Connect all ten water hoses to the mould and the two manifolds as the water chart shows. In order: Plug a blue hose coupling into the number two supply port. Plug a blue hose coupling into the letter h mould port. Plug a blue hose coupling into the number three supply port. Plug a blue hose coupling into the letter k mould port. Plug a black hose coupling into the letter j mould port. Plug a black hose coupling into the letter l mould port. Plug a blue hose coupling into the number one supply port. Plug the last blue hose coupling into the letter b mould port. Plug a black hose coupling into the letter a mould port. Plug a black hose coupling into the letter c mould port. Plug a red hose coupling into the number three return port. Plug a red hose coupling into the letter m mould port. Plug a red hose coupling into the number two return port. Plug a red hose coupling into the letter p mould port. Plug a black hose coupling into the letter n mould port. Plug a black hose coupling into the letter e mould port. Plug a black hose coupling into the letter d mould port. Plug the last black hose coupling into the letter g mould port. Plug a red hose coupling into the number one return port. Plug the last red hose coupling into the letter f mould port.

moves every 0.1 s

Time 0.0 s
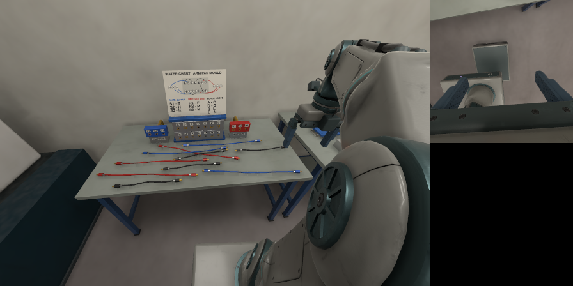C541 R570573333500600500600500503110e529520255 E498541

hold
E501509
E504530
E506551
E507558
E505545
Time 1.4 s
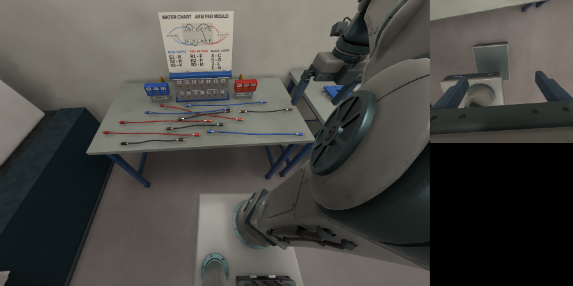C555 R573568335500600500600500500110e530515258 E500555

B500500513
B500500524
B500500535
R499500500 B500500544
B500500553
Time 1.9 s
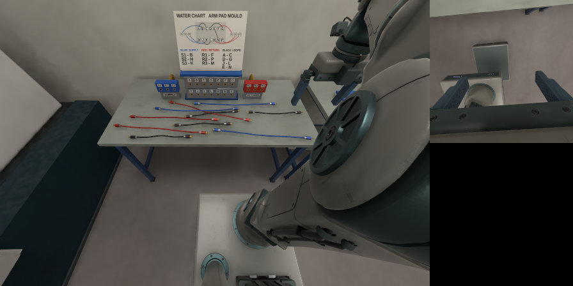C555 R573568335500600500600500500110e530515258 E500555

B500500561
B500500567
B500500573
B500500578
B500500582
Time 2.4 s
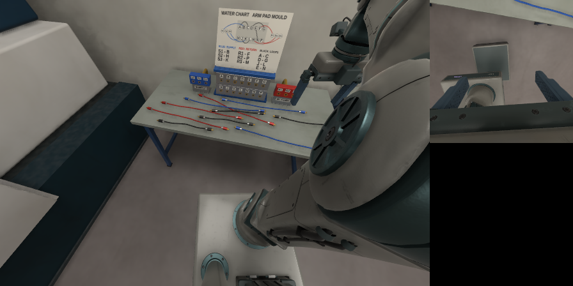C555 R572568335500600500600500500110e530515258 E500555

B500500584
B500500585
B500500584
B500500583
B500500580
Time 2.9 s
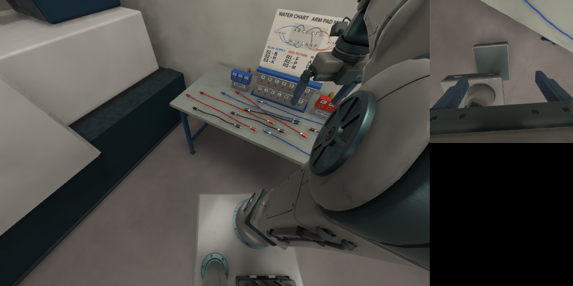C555 R572568335500600500600500500110e530515258 E500555

B500500576
B500500569
B500500563
B500500555
B500500547
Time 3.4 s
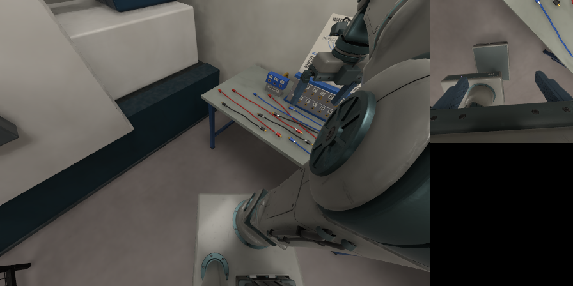C555 R572568335500600500600500500110e530515258 E500555

B500500537
B500500527
B500500517
R501500500
B508500501
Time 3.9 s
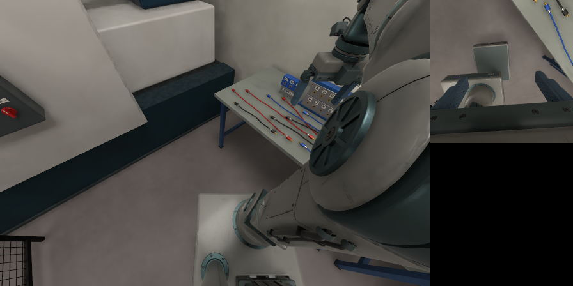C555 R573568335500600500600500500110e530515258 E500555

B521500499
B536500499
B548500499
B557500499
B561500500
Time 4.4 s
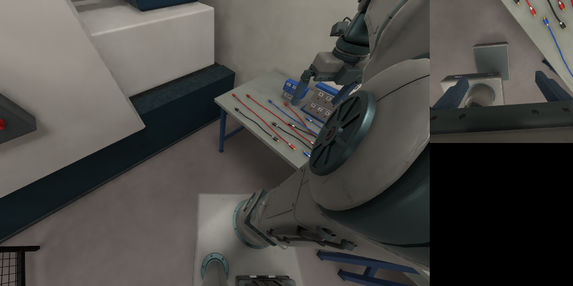C555 R573568335500600500600500500110e530515259 E500555

B562500500
B559500500
B552500500
B541500500
B527500500
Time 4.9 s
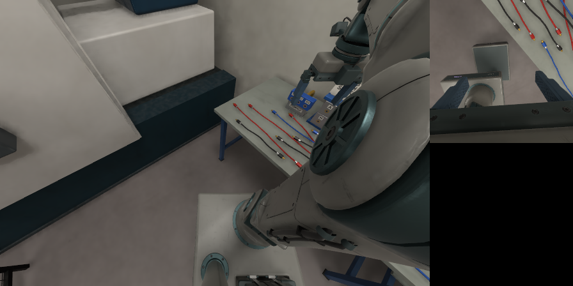C555 R573568335500600500600500500110e530515258 E500555

B512500500
B503500495
B502500487
B506500474
B509500463
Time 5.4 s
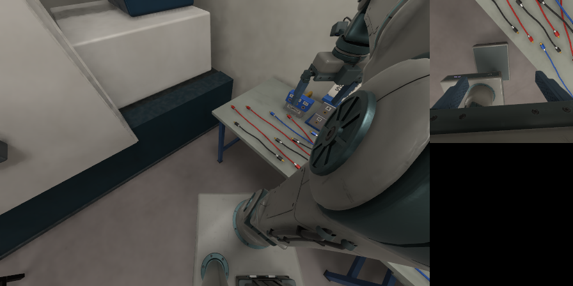C555 R573568335500600500600500500110e530515259 E500555

R501500501 B511499452
R501500499 B513499444
B515499436
B517499431
B518499425
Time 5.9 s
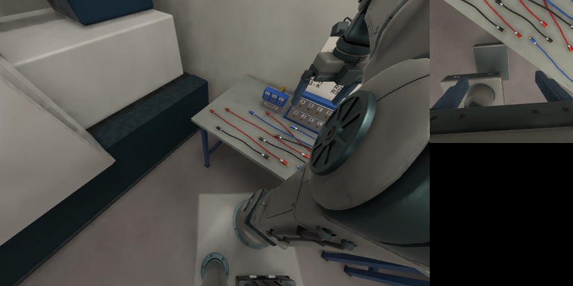C555 R573568334500600500600500500110e530515258 E500555

R501500500 B519499421
B519498417
B520498416
B520498417
B519498421
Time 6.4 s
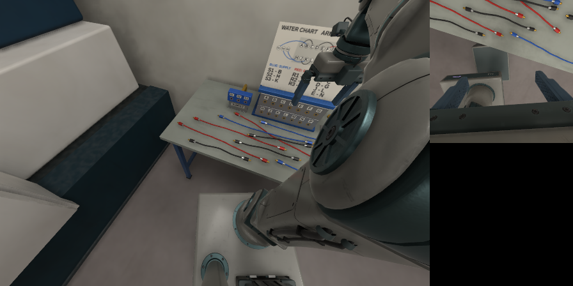C555 R573568334500600500600500500110e530515258 E500555

B518498424
B517499429
B515499436
B513499443
B512499451
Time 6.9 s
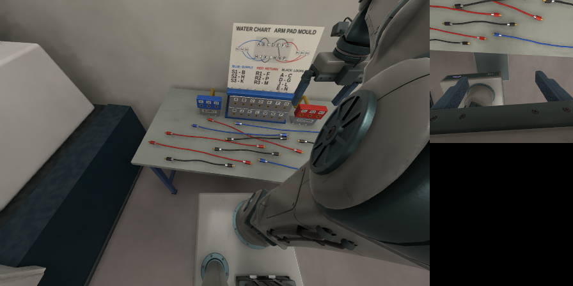C555 R573568334500600500600500500110e530515258 E500555

B510499461
B507499472
R499499500 B504499483
B503499494
R499500500 B508499499
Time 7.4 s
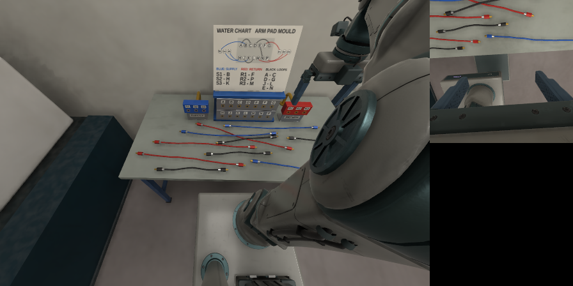C555 R573568335500600500600500500110e530515259 E500555

B517499501
B522500502
B515500504
hold
hold
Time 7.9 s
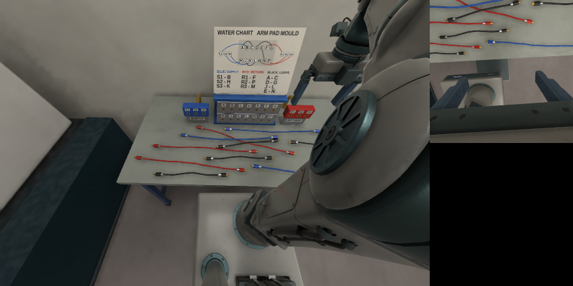C555 R573568335500600500600500500110e530515258 E500555

hold
hold
hold
hold
hold
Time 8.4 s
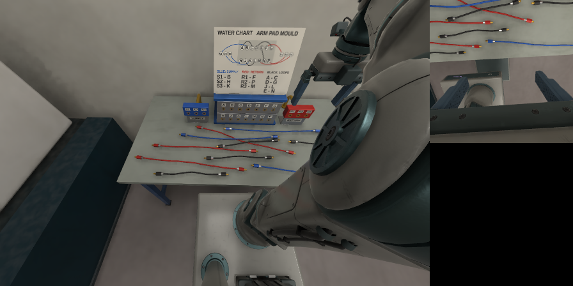C555 R573568335500600500600500500110e530515258 E500555

hold
hold
R494505504501499500460
R486512509503498500460
R477520514505496500460
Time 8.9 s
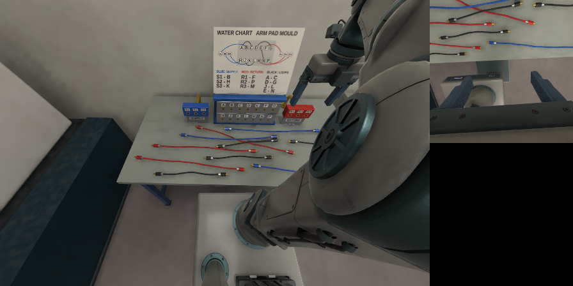C555 R570570336499600502600501501080e529515258 E500555

R472525517506495500466
R469527519507494500500
R469528519507495501500
R468528519507495501500
R468528520507494501500
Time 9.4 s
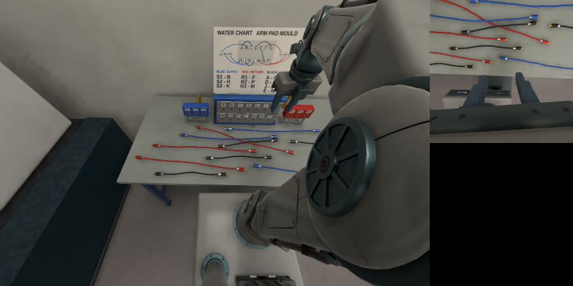C555 R554584346498599513599500511046e528516255 E500555

R468527520507494501500
R468527520507495501500
R468527519507495502500
R467528518507494502500
R467529518507494502500
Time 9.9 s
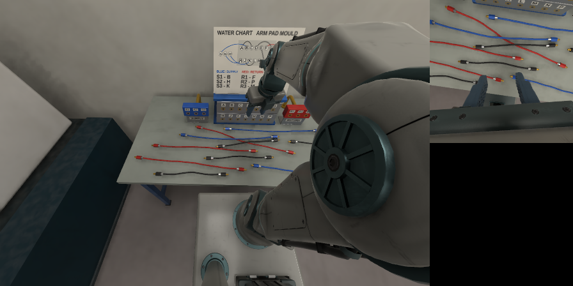C555 R537599356494597525598500521046e530515259 E500555

R468529518507495502500
R468529519507495502500
R468529520507494502500
R468529520507494502500
R469528519507495502500
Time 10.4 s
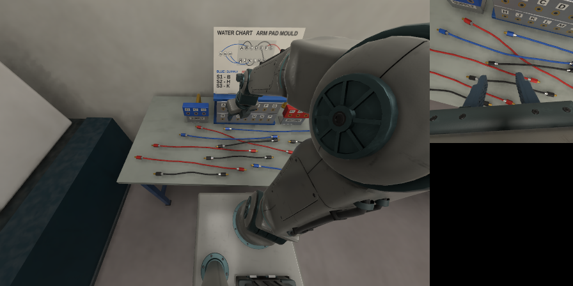C555 R521614366488593535595500531046e534515270 E500555

R472526517506495502500
R475522515505495502500
R482517512504497502500
R487511508503498502500
R493505504502499501500
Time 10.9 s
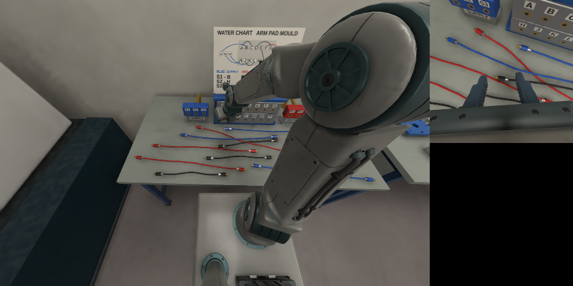C555 R509625373483589541593501537046e537516283 E500555

hold
hold
R501500500
hold
hold
R494501502500496500500
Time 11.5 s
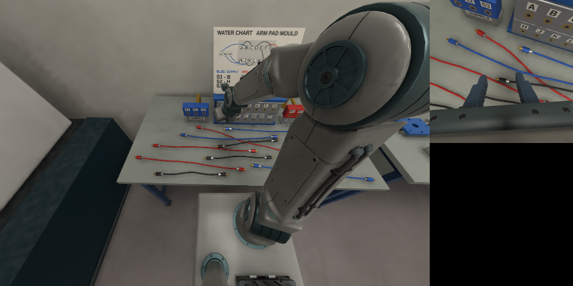C555 R509625373483589542593500537046e537516284 E500555

R486503505501492500500
R477506508502488501500
R469509509502485502500
R466512510502484502500
R466515510502483502500
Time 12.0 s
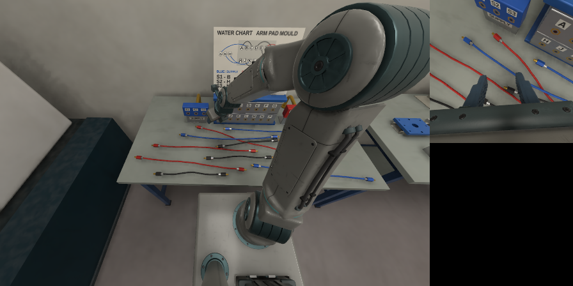C555 R496629377472588540583501556046e540519294 E500555

R467518510502482502500
R468519510502483502500
R467521510502483502500
R466522510502483502500
R467523511502483502500
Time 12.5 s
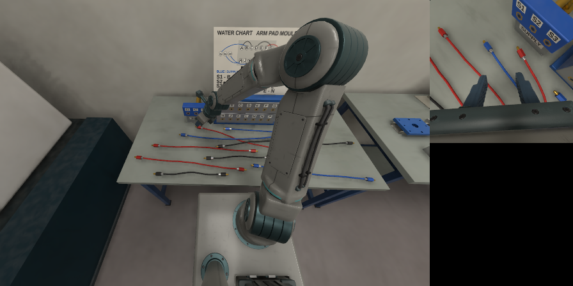C555 R479639382458585531561501579046e544528315 E500555

R468524512502483502500
R469525512501483502500
R469526512501483502500
R469527512501483502500
R469529511501483502500
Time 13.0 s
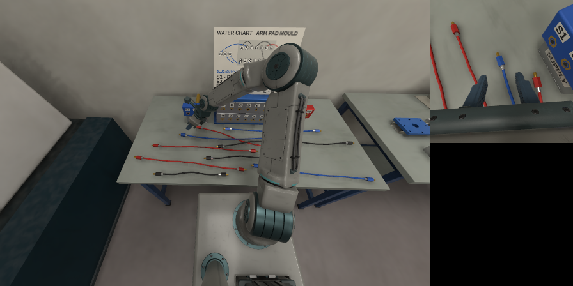C555 R462653389448583518533500594046e544546336 E500555

R473530510500485502500
R479528508500487502500e500541529
R484522506500491501500
R489516504500494501500
R494508502
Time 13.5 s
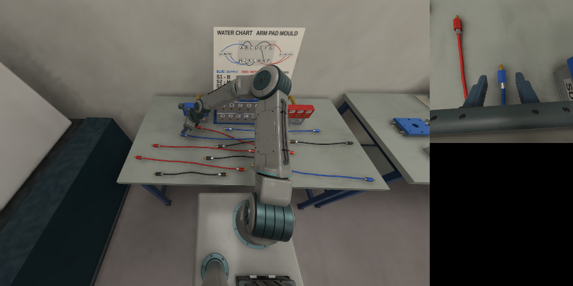C555 R452666393443582506513501599046e543564350 E500555

R499503501
R501500500501500500500
hold
hold
R499503501500500500494
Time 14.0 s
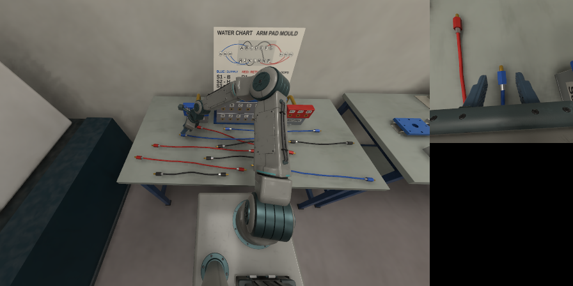C555 R451667393443582506512500599046e543565350 E500555

R498508501
R496513500
R495517499500499500500
R496517500
R497515501
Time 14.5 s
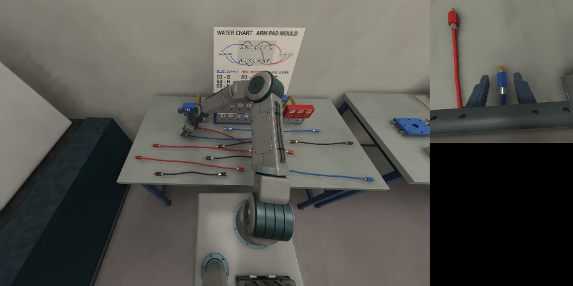C555 R450674393443582506511501599040e541570353 E500555

R498510500
R498506500
R499503500
hold
hold
hold
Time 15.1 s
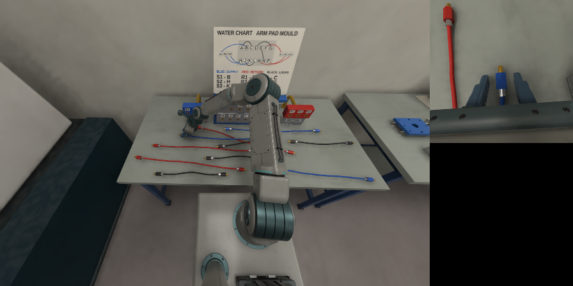C555 R449677393443582506511500599040e539572354 E500555

R499503500
R499505499
R499506499
R500505500
R500504500
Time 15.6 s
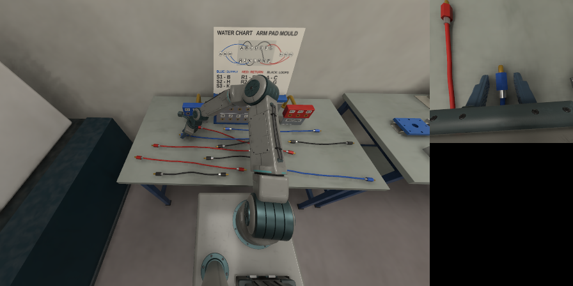C555 R448679393443582506511500599040e539574354 E500555

R500503500
hold
R501501500
R501501500
hold
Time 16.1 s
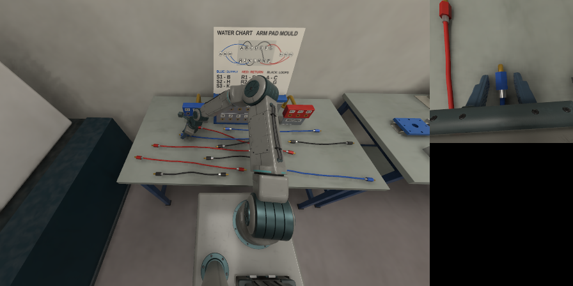C555 R448680393443582506511500599040e539574355 E500555

R500501500
hold
hold
R500501499
hold
hold
R500500500
R500500499
hold
hold
R500500500
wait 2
R501499499
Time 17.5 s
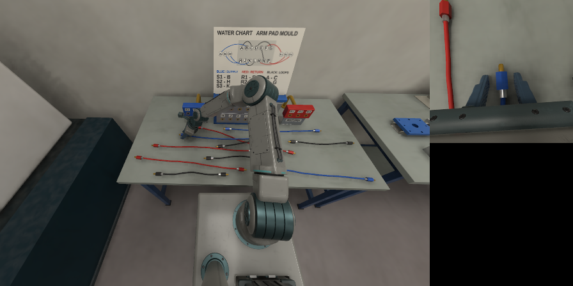C555 R448680393443582506511500599040e539574355 E500555

R503499499500500500460
hold
hold
hold
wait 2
R497492501
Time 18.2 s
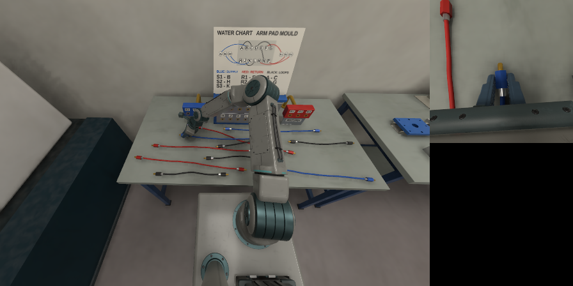C555 R449680392443582506511500599019e539574355 E500555

R493484502
R488475504500501500500
R484470507500502500500
R480467510500505500500
R479469512500509500500
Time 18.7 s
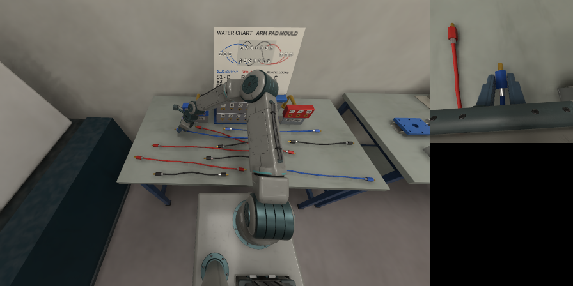C555 R442667395443582508515501599019e534567351 E500555

R483476511500514500500
R490483509500516500500
R498490505500517500500
R504494503500517500500
R508496501501517500500
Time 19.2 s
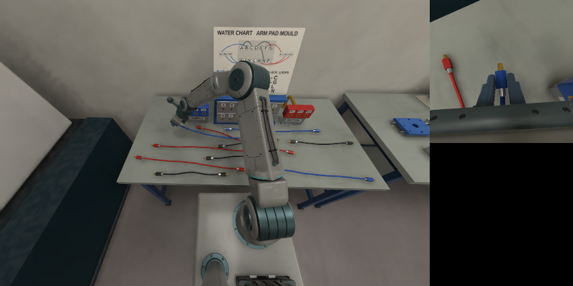C555 R438659399447582523541501591019e523556343 E500555

R510497500500517500500
R512498499500517499500
R514499499500518499500
R514498499500518499500
R514498499500517500500
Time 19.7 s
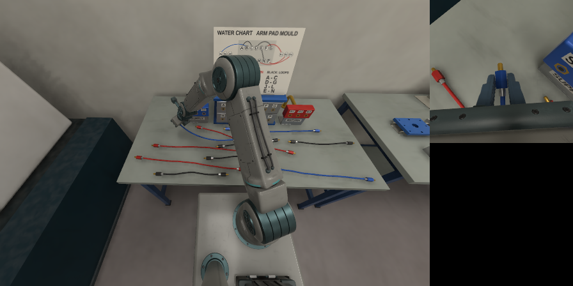C555 R444658399457582538568501574019e511547333 E500555

R515499500500517500500
R516500499500517499500
R515499500500517499500
R515499500500517500500
R516500502500518500500
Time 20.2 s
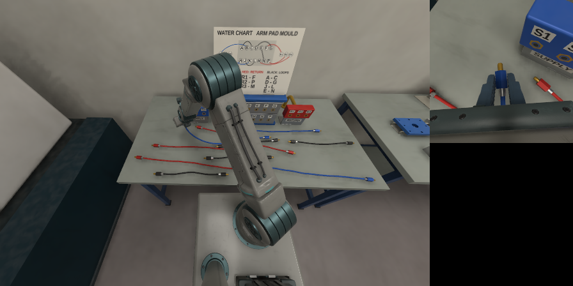C555 R452658399471582549587501550019e499543322 E500555

R517501503500518499500
R517501504500517499500
R518500506500517500500
R519501507500517500500
R519502508500517499500
